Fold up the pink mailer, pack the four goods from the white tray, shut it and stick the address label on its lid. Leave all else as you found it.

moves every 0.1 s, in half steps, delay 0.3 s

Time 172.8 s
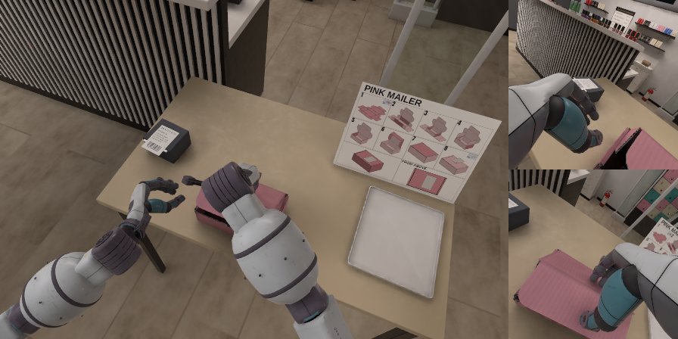C556 R497705363499600497540503591062t521517653i530599655m505600655e552691254 L449712372566557549556505417020t522462653i529421654m506422654e337731271

R496536488553500478500e509542425 L478462541501548532500
R496536488550500478500e502542429 L476466539503544531500
R495536489541500482500m500501501e495536442 L453484534524532528500
R495532489524498489500 L430504526547518524500
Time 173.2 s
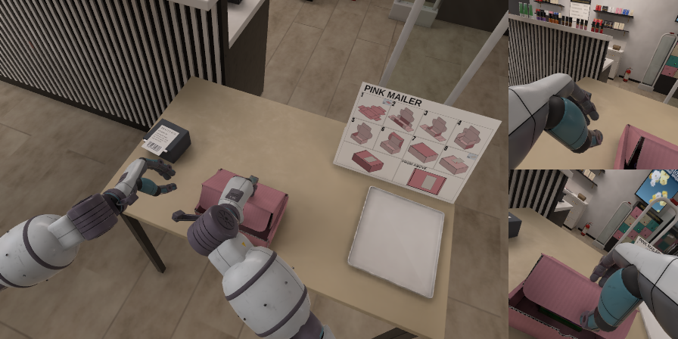C556 R497711362515593533538464585062t521517653i530599655m506599654e556701238 L444705380562574526521516403020t522462653i529421654m506422654e315706296

R493522488496500502500 L416520518560512518500
R493512488472500513500m500499500 L415520516563510518500
R496508492452500521500 L416524518563508518500
R497512493446500524500m500498499e500472550 L419528521563508518500e467536394
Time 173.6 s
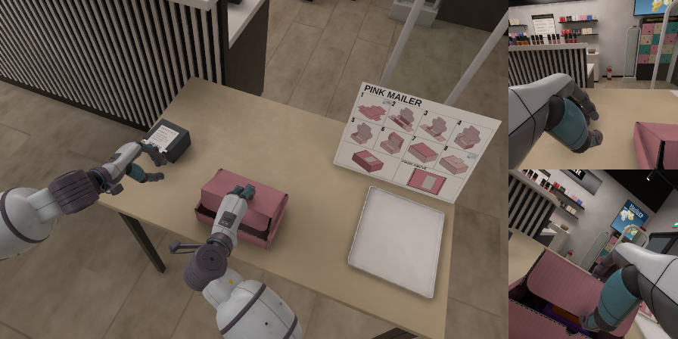C556 R496716361523582552533443575063t521516653i530600655m506600655e555705230 L435703386553580527499533406020t522462653i529421654m506422654e304695297

R497510493455500521500t500505500i500497500m500497499 L428528522559508515500e495562391
R499510494467500514500t500500499i500499500m500497499 L436526520557508516500e530592386
R499514494476500511500t500499500m500496500 L454542529546506514500
R498512499483500508500 L476564551532502509500
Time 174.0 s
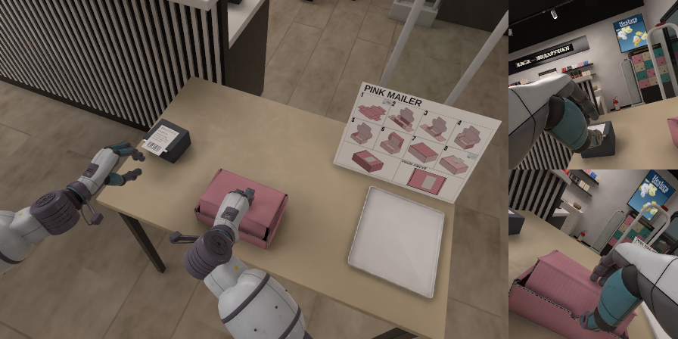C556 R495719358512595529539469587064t521517653i530600655m506602655e555703236 L418705391546568557487568428020t522462653i529421654m506422654e293696279

R500516500487500506500 L507584572518500505500
R502516504488500504500m500497500 L534596583
R502512504491500503500 L538578566
L523542534
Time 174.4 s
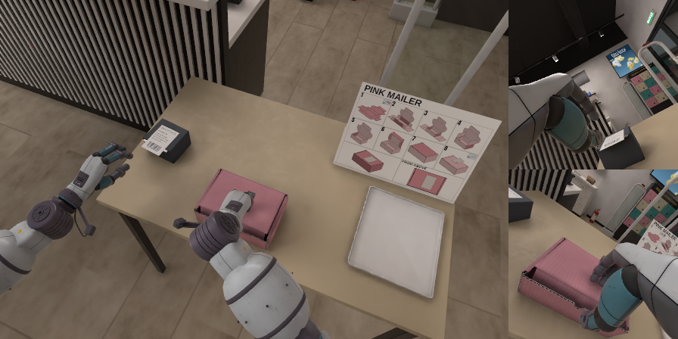C556 R494722356504599510540489591063t521517653i530599655m506600655e554701241 L408714400543551575476586455020t522462653i529421654m506422654e311722259

R501500498
hold
Rm500501500
Rm500502500
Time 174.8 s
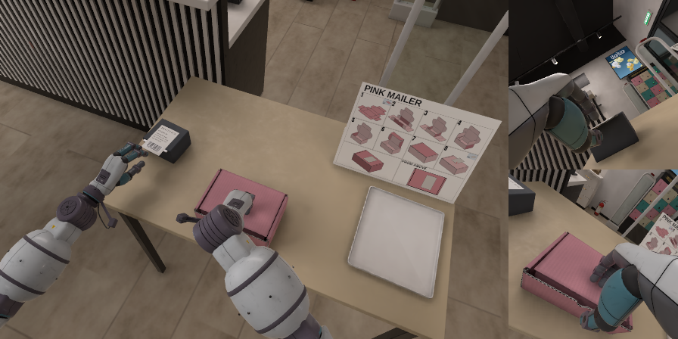C556 R494724356502600505540495591061t521516653i530598655m506598655e553701242 L414727411543550576476587457020t522462653i529421654m506422654e328731261

hold
L502502501
R501500498
L500502500
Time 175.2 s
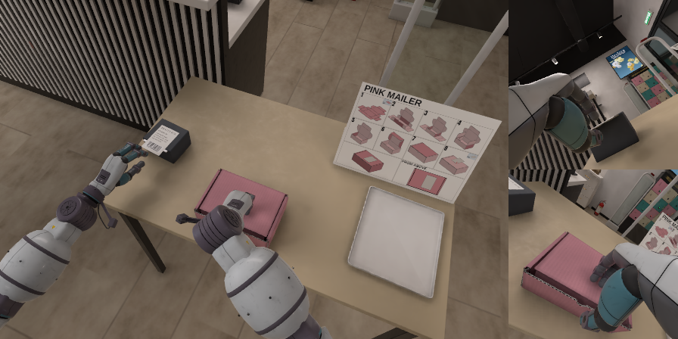C556 R494724356502600505540495591062t521516653i530599655m506598655e553700242 L413727411543550576476587457020t522462653i529421654m506422654e327730261

hold
hold
R500492500 L503500507t500504500i500497500m500496500
R500480500 L506500513500502500500t500508500i500493500m500492500
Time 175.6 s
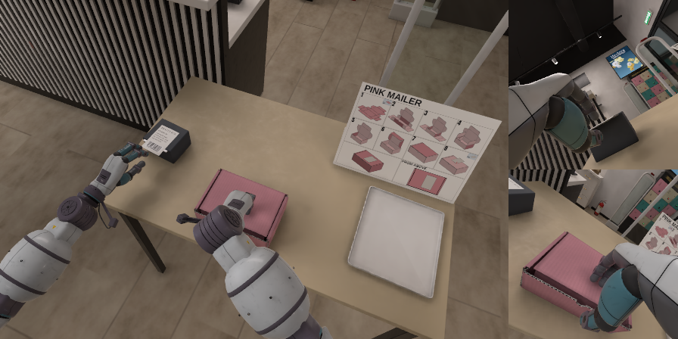C556 R494724356502600505540495591062t521516653i530599655m506599655e553700242 L414727411543550576476587457020t522462653i529421654m506422654e328731261

R500462500 L508500517i500493500
R505456503500496500500 L509502518
R528466509497478501500 L510500521
R555482518493456500500e555450479 L511498524t500501500
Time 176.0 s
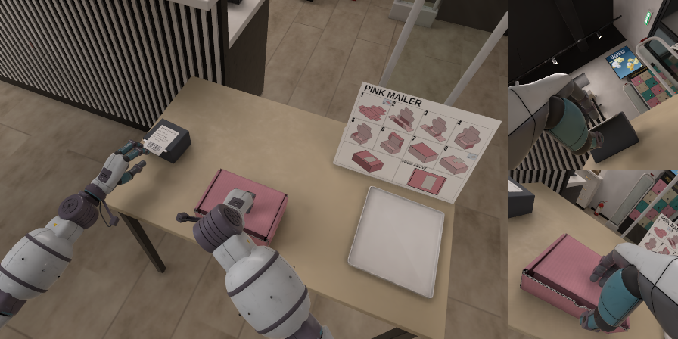C556 R494720356502600505540495591062t521516653i530599655m506599655e553699243 L415727413543550575475587457032t522468653i529416654m506415654e329730263

R574492523491444499500e565440471 L513500523
R574492525492440502500 L516498523
R570494525492440502500 L513502521
R569492527492440502500 L509500518
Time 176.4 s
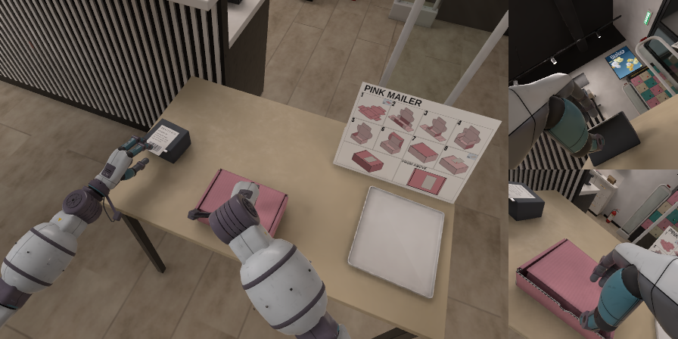C556 R501715358503600502521497598062t521516653i530599655m506599655e559694242 L416727417543550575475587457035t522470653i530414654m506414654e331730266

R570492525492440502500 L507500514
R573492524492440502500 L506502509
R572492526492440502500 L504500505
R565492524494444501500
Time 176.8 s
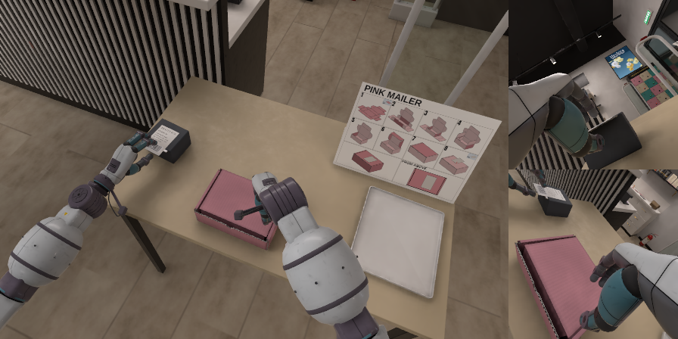C556 R515714363503600497480504598063t521516653i530599655m506599655e568683239 L419727421543550575475587457035t521470653i530414654m506414654e334730271

R542494516496464502500
hold
hold
R500500500
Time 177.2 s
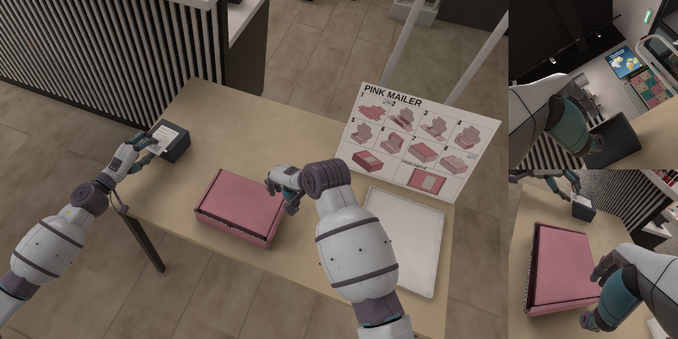C556 R529712368505600494443508582063t521516653i530599655m506599655e570675244 L420727422543550575475587457035t521470653i530414654m506414654e334730272

hold
hold
hold
hold
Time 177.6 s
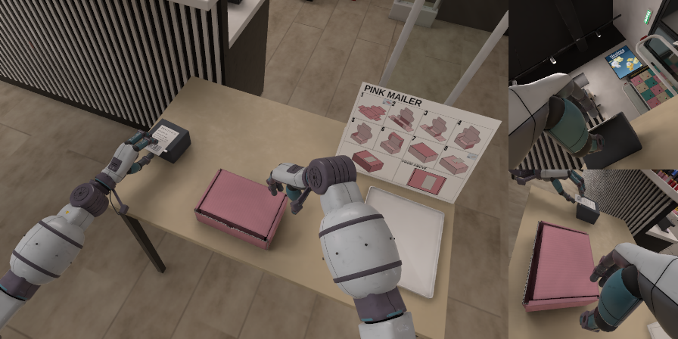C556 R529712368505600493441508580063t521516653i530599655m506599655e570675245 L420727422543550575475587457035t521470653i530414654m506414654e334730272

R501500498
hold
hold
hold
Lt500498500i500501500m500502500
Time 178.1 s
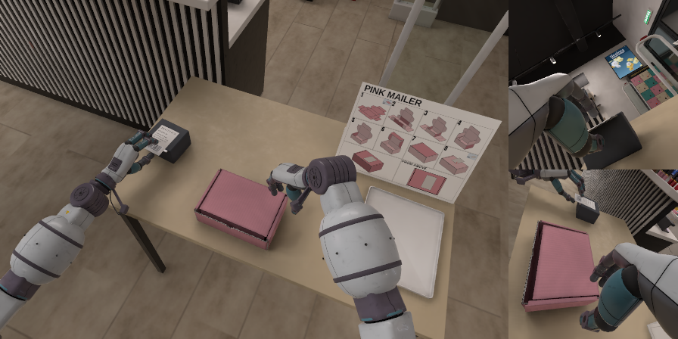C556 R529712368505600493441508580063t521516653i530599655m506599655e570675245 L420727422543550575475587457035t521470653i530414654m506414654e334730272

Lt500495500i500504500m500505500
Lt500495500
Lt500495500i500504500m500505500
Lt500496500i500504500m500505500
Lt500496500i500504500m500505500
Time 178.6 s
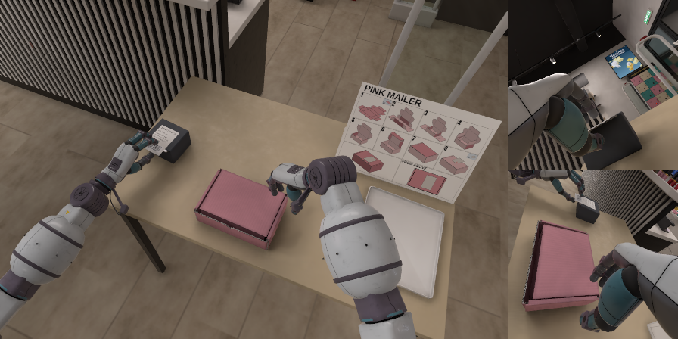C556 R529712368505600493441508581063t521516653i530599655m506599655e570675245 L420727422543550575475587457030t522467653i529416654m506417655e334730272

Lt500496500i500504500m500505500
Lt500496500i500504500m500505500
Lt500496500i500504500m500505500
Lt499496500i500504500m500505500
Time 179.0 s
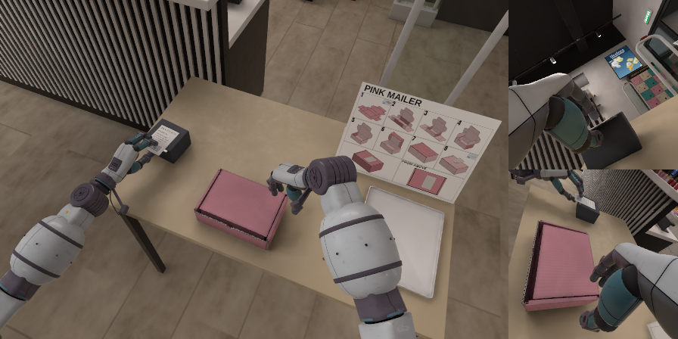C556 R529712368505600493441508581063t521516653i530599655m506599655e570675245 L420727422543550575475587457018t522461653i529422654m506424655e334730272

Lt499496500i500504500m500505500
Lt500496500i500505500m500505500
Lt500495500i500505500m500505500
Lt500495500i500505500m500501500
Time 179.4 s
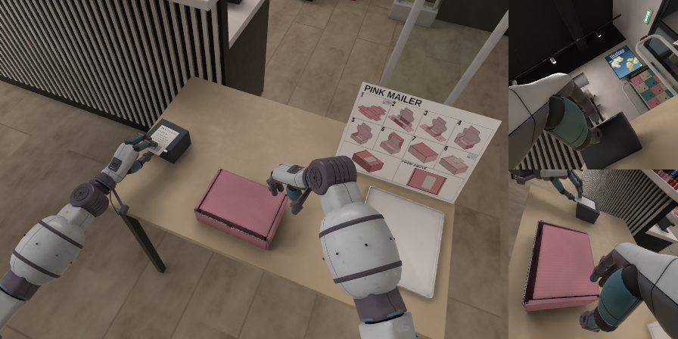C556 R529712368505600493441508581063t521516653i530599655m506599655e570675245 L420727422543550575475587457009t521457653i529426654m506430655e334730272

Lt500494500i500505500
Lt500498500i500501500m500503499
Lt501494498i500503499m501506498
Lt501490496i500506497m501507497
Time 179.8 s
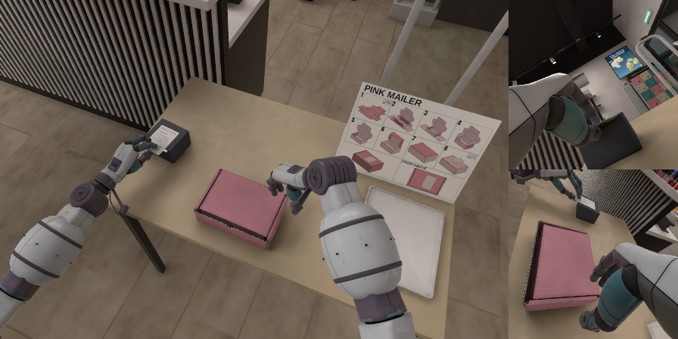C556 R529712368505600493441508581063t521516653i530599655m506599655e570675245 L420727422543550575475587457001t521453654i529432655m505432655e334730272

Lt501487495i500508497m501507497
Li500507497
Lm500507497
hold
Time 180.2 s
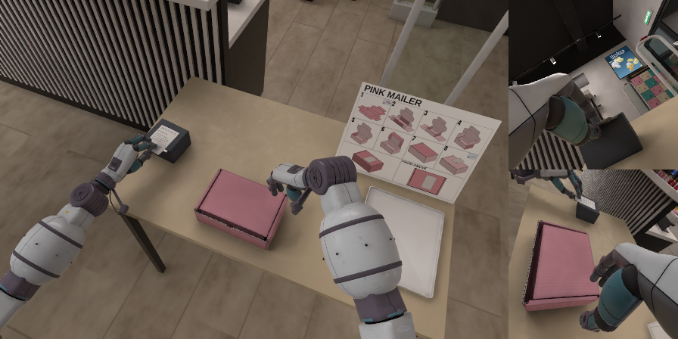C556 R529712368505600493441508581063t521516653i530599655m506599655e570675245 L420727422543549575475587457000t522451653i530433654m506433655e335730272

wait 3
L499500497
L499494497
L496482495
L494470491
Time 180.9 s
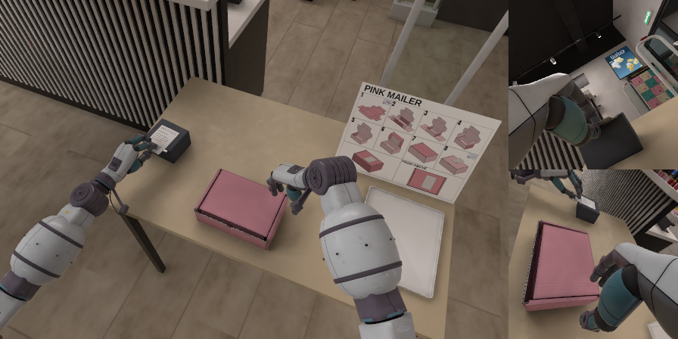C556 R529712368505600493441508581063t521516653i530599655m506599655e570675245 L420727422543549576475587457000t521451653i530433654m505433655e335730272

R498498499 L491452484
L491438482
L491420484e409428540
R500502500 L497412483e409418547
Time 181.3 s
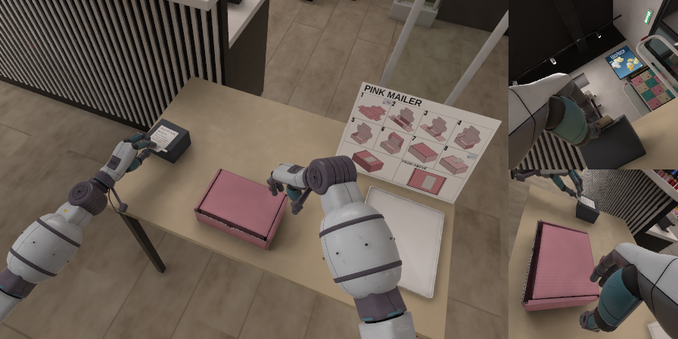C556 R529712368505600493441508581063t521516653i530599655m506599655e570675245 L419724422543550575475587457000t521450652i530434654m506434655e331728273

L525422469e436434542
L562446450499498502500e477466531
L594474438499496502500e517502521
L611488434500496500500e546526514
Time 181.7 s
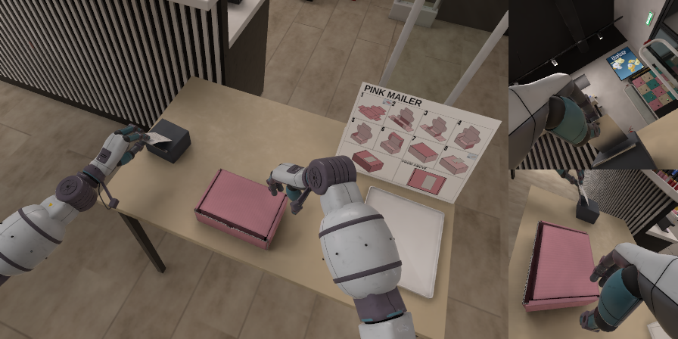C556 R529712368505600493441508581063t521516653i530599655m506599655e570675245 L418706418543550576476587457000t521450652i530433654m506435655e311712282

L620502431e566542505
L620498431501496498500e578548502
L619500430500496500500e585548499
L618500427500496500500e592548496
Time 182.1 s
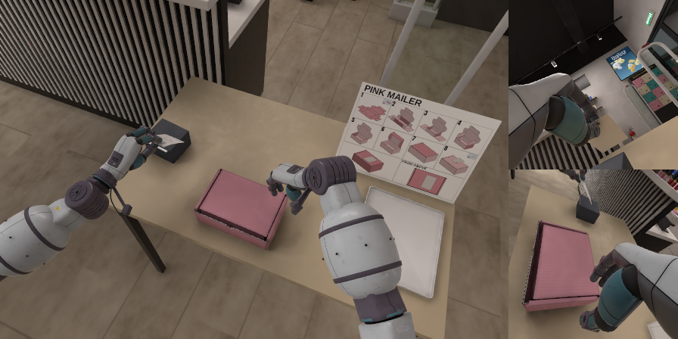C556 R529712368505600493441509581063t521516653i530599655m506599655e570675245 L434701407541550576476586456000t521450652i530433654m506435655e315713285

L617500429e598548490
L619500430500496500500e604548488
L619502430e609544484
L619502430500496500500e613540479
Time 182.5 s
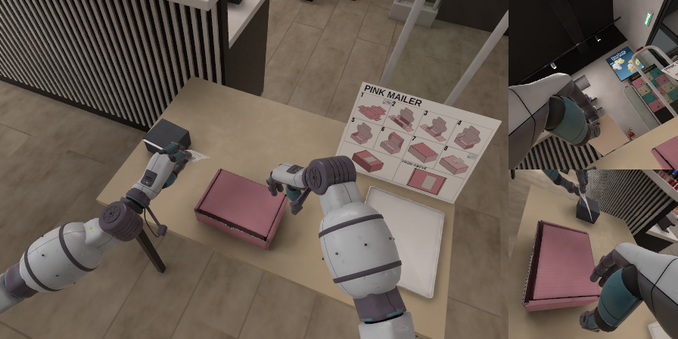C556 R529712368505600493441509580063t521516653i530599655m506599655e570675245 L458701393539550577478587455000t521450652i530433654m506435655e332723285

L618500432e614534473
L611498434500496500500e609528474
L571500458e570516482
L527500482500500500500
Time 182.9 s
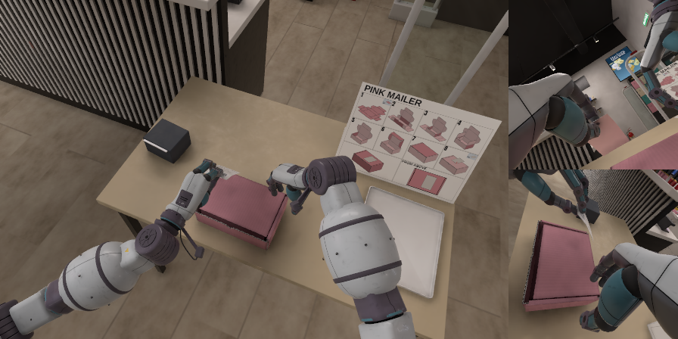C556 R529712368505600493441509581063t521516653i530599655m506599655e570675245 L482702379537550578479587455000t521450652i530433654m506435655e354732281

hold
hold
hold
L502502501
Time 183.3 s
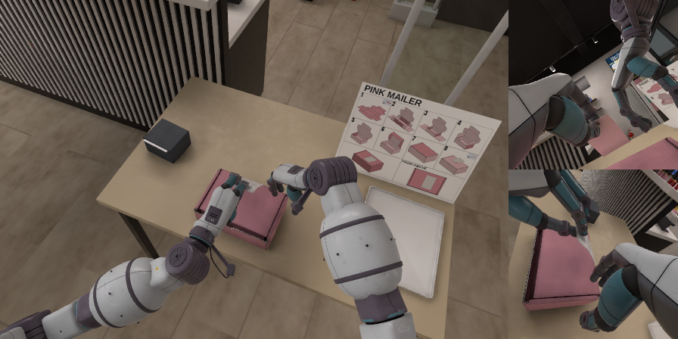C556 R530712368505600493441508581063t521516653i530599655m506599655e570675245 L497701370535550579479587455000t521450652i530433654m506435655e369736278

L506502499
L517510492
L529518486
L525528488
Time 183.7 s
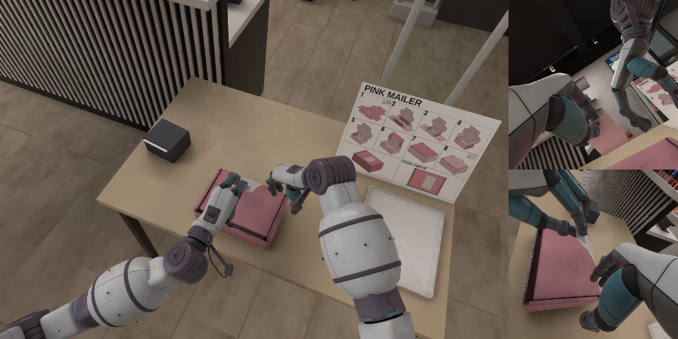C556 R529712368505600493441508581063t521516653i530599655m506599655e570675245 L497701370536550579479587454000t521450652i530433654m506435655e369736278

L513528494
L502532497t501491497i500507497
L496528495e492504490
L492530487e487504487
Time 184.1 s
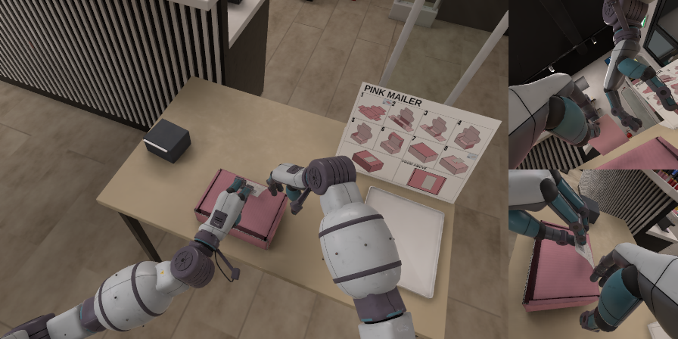C556 R529712368505600493441508581063t521516653i530599655m506599655e570675245 L501704368536550579479587454000t521450652i530433654m506435655e373737275

L491534482e484506480
L492536480e486506474
L492536483e488506478
L496538488e491506482
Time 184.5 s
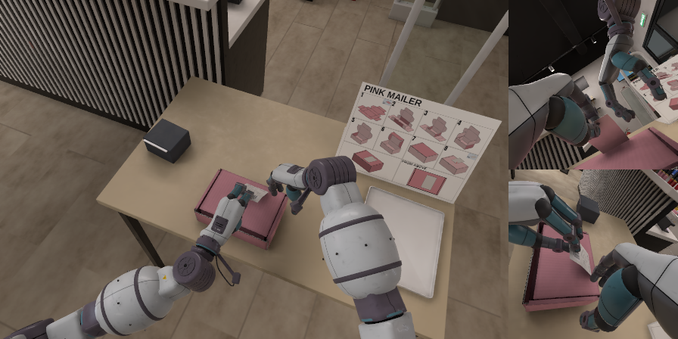C556 R529712368505600493441508581063t521516653i530599655m506599655e570675245 L501710367536550579480587455000t522450652i530434654m506435655e371738273

L498540492e494506484
L499524497e497502491
Le499500497
hold
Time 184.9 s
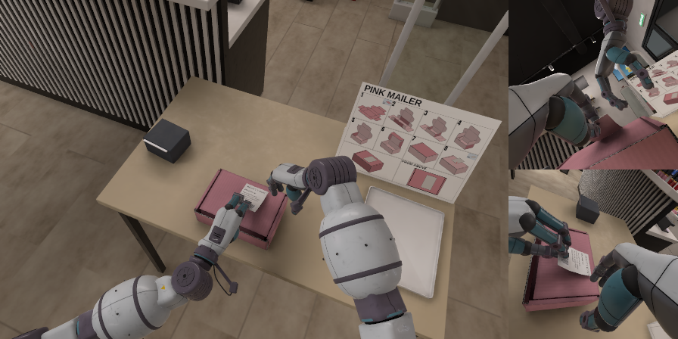C556 R529712368505600493441508580063t521516653i530599655m506599655e570675245 L499719363536550579479587454000t522450652i530434654m506435655e368740267

hold
hold
hold
hold
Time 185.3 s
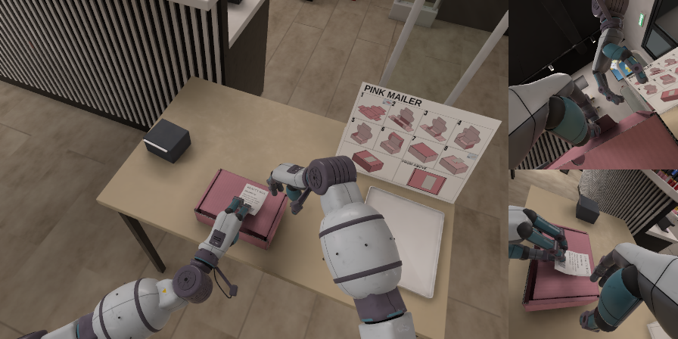C556 R529712368505600493441508581063t521516653i530599655m506599655e570675245 L499721363536550579479587455000t522450652i530434654m506435655e368740267

L498500499
hold
hold
hold
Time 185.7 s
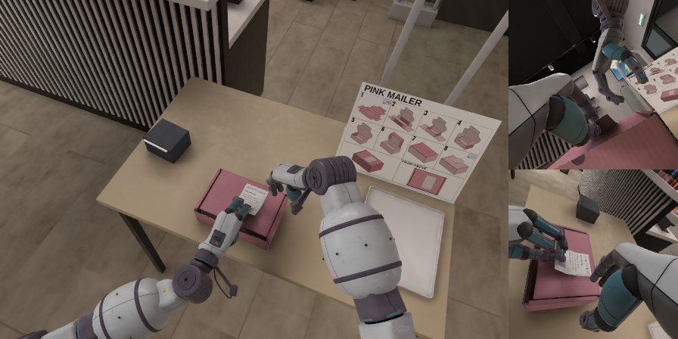C556 R529712368505600493441508581063t521516653i530599655m506599655e570675245 L499721363536550579479587455000t522450652i530434654m506435655e368740267

R472500506
R444502508
R423504511
R428506510
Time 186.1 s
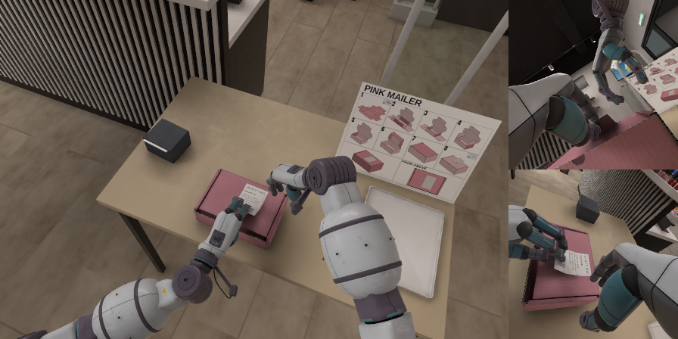C556 R528712368505600493441508581063t521516653i530599655m506599655e570675245 L499721363536550579479587455000t522450652i530434654m506435655e368740267

R448518509
R473532508
R488538507500500500500
R498536503 L500500500
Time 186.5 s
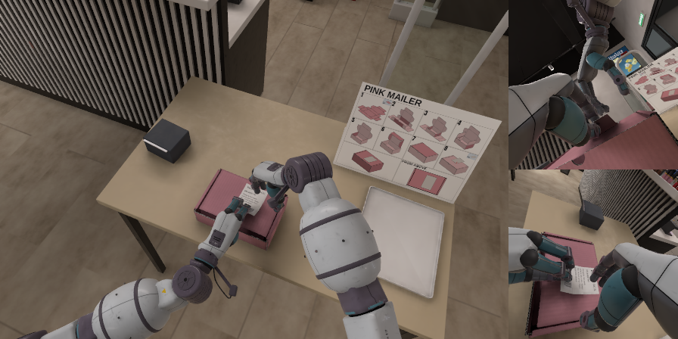C556 R514714370505600493441509581063t521516653i530599655m506599655e565678250 L499721363536550579480587454000t522450652i530434654m506435655e368740266

R499534502e498506496
R498530499
R500518500
hold
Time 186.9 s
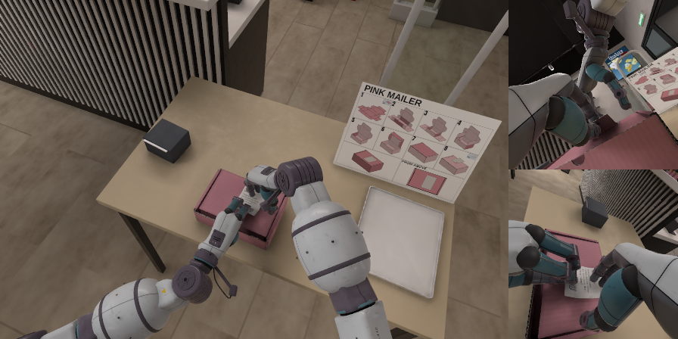C556 R513721371505600493441509581063t521516653i530599655m506599655e564680250 L499721363536550579479587454000t522450652i530434654m506435655e368740266

R501516498i500502500
Ri500503500
hold
Lt500496499i499503499m500503499
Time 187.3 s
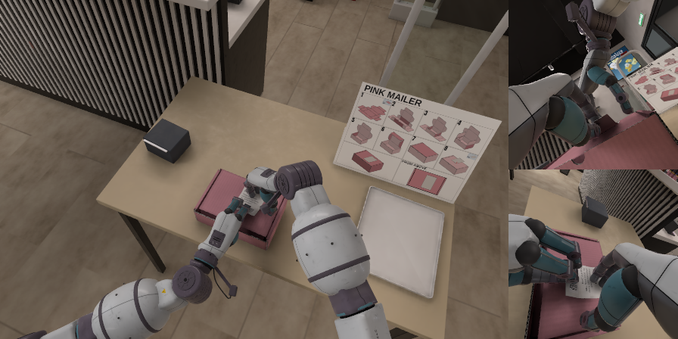C556 R512722371504600494441507581061t521516653i530597654m506599654e564681250 L499721363536550579479587454000t522450652i530434653m505435655e368740266

Ri499504501 Lt501500500i500499500m500501500
L500496500t500501500m500499500
Ri500505501 L499492502
L501490503t500500499i500499500m500498500
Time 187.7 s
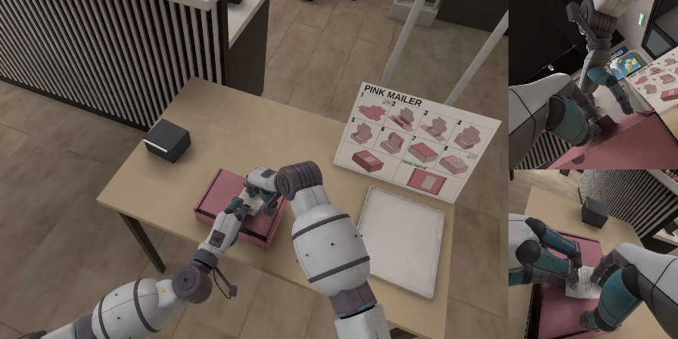C556 R512722371504600494441507581061t521516653i530597654m506599654e564681249 L499721363536550579479587455000t522451653i530434654m505434655e368740266

L501490503t500500499i500498500m500498500
Ri500506500 L498488499t500504499i500495500m500495500
L498488496t500509500i500490501m500489500
L494488487t499510500
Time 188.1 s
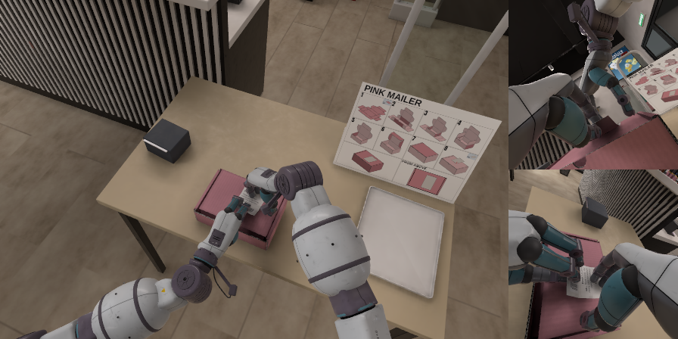C556 R512722371503600494441507581062t521516653i530597655m506599655e564681249 L499720363536550579479587454001t522454653i530432653m505433655e368739267

L491492477t499508500
L486494467
L482498459e477504477
Ri499502501 L479496452e474504473
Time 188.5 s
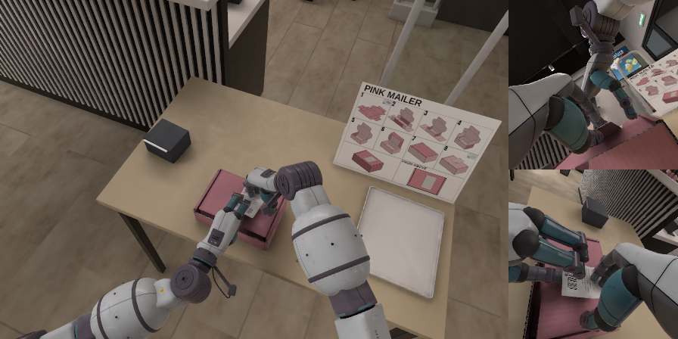C556 R512722371504600494441507580063t521516653i530601654m506598654e564681249 L498718361536550579480587454023t521466653i530423654m505422655e367740266

Ri499501501m499502501 L479498452t500497500e474504471
L486498464t500496500e483504475
Ri499500500 Le492502487
L499502497
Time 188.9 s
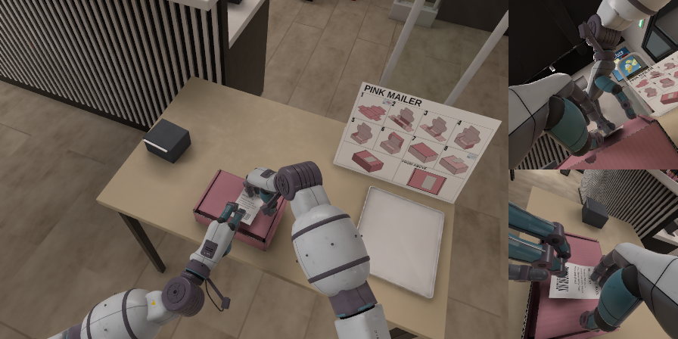C556 R512722371504600494441507581063t521516653i530601655m506599654e564681249 L494717353536550579479587455024t521466653i530423654m505422655e363740262

hold
Ri500499500m500502501 L501502503
hold
Ri500499500
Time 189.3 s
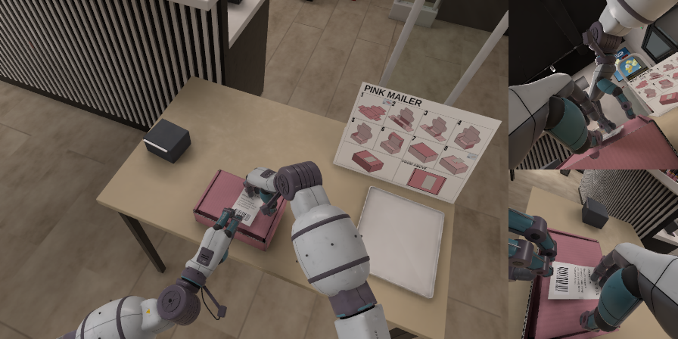C556 R512722371504600494441507580063t521516653i530601655m505599654e564681249 L493717349536550579479587455020t521463653i530423654m505422655e361741259

Ri500498500m500503501 L502502504
hold
L503502502
Ri500497500
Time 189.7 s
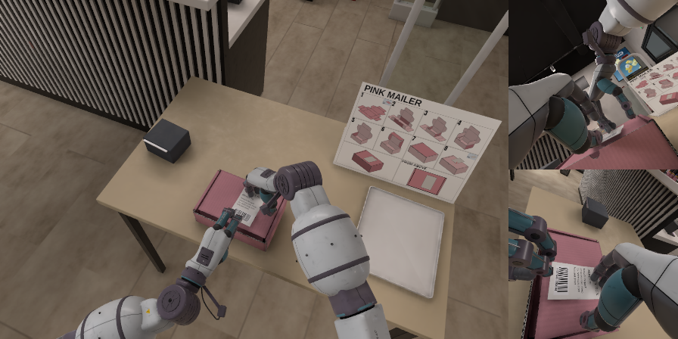C556 R512722371504600494441507581063t521516653i530601655m506598654e564681249 L493717350536550579479587455020t521462653i530423654m505422655e361741259

Rm500504501
hold
R503510499 L494498506t500502500i500497500m500498499
R499498497i499496500 L460478514492498504500t500506500i500494500m500494499e467492517
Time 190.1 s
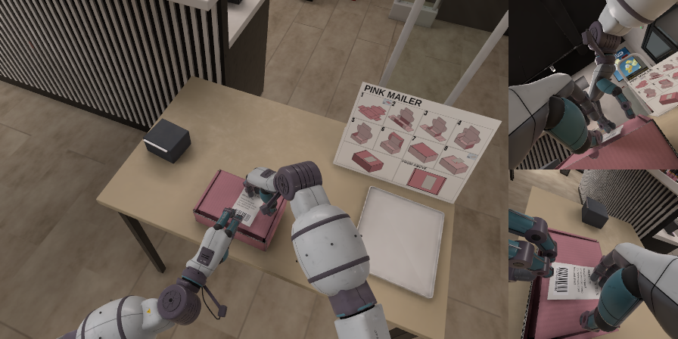C556 R512722371504600494441507581063t521516653i530601655m506598654e564681249 L493717350536550579479587455020t521462653i530423654m505422655e361741259

R494486494 L420456526486498507500t500509500i500491500m500491500e436480534
R484484477i500499500m500503500 L400444539483500508500t500511500i500489500m500489500e417468553
R478490461i500501500m500499500 L395450546483500508500t500511500i500489500m500489500e412460559
R480510458m500498499 L399456548483500508500t500511500i500489500m500489500e412454564
R488520471i500501500m500497500 L404458551483500508500t500511500i500489500m500489500e412446564
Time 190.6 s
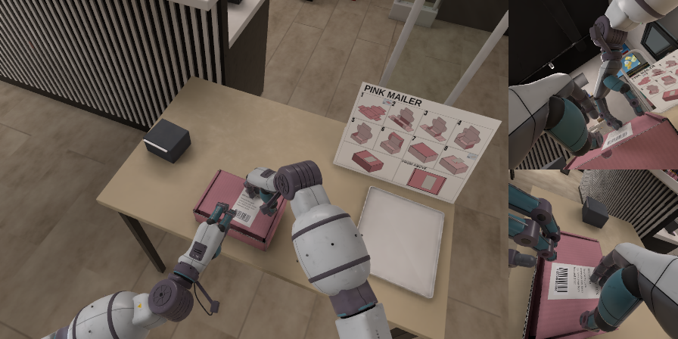C556 R512721371504600494441508581063t521516653i529597655m506602655e564680250 L486713352534554577478584450031t521468653i530417654m505416654e355739262

R496526488 L405458557483500508500t500509500i500492500e412438564
R501520498m500499500 L409462554483500508500e415434559
R500500500 L439476534e444456537
R498484492i500502500 L476492515e478482514
